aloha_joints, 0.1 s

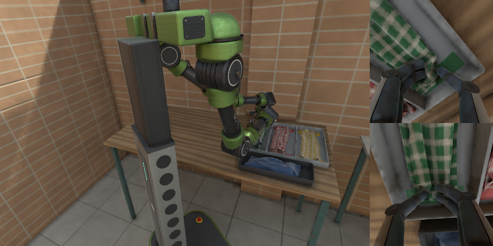R joints -21 14 84 40 -106 81, 483 6 24, 1 1 -100, 61 -79 0, 14, tips 0 -16 145, 12 15 146, -12 15 147. L joints -12 41 41 -41 -82 -87, 693 168 24, 0 0 -100, 25 97 0, 23, tips 0 20 146, 12 -21 146, -12 -19 147. Torso joints 694. Base. Camera -303 -778 771, 36 81 -47, 89 -45 -8
[-0.204, 0.708, 0.717, -0.711, -1.431, -1.510, 0.18, 0.000, 0.020, 0.146, 0.012, -0.021, 0.146, -0.012, -0.019, 0.147, -0.363, 0.244, 1.459, 0.701, -1.845, 1.416, 0.11, 0.000, -0.016, 0.145, 0.012, 0.015, 0.146, -0.012, 0.015, 0.147, 0.694, 0.000, 0.000, 0.000]

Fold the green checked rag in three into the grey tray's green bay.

[-0.197, 0.706, 0.719, -0.712, -1.426, -1.514, 0.26, 0.000, 0.024, 0.146, 0.012, -0.029, 0.147, -0.012, -0.026, 0.147, -0.367, 0.237, 1.466, 0.702, -1.844, 1.420, 0.19, 0.000, -0.021, 0.145, 0.012, 0.020, 0.146, -0.012, 0.019, 0.147, 0.693, 0.000, 0.000, -0.001]
